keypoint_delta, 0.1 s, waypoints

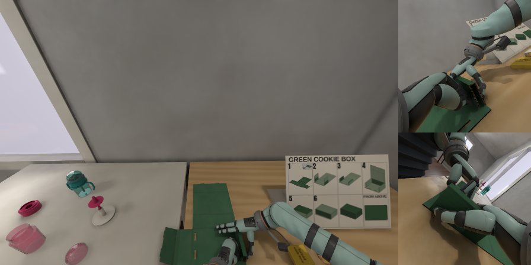R 140 627 262, -25 97 -4, -96 -25 13, 81, tips 76 20 80, 22 120 82, 3 127 88. L 127 602 206, 51 84 20, -19 33 -92, 0, tips 11 -43 101, 17 -32 101, 4 -43 105. Base. Camera 1382, -1 48 88, 100 2 0

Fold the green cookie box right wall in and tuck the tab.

R500503499500501503500501503t500503500i500500500m500501499 L501500500500500500500500500t507471478i498516488m501515491 B501501500
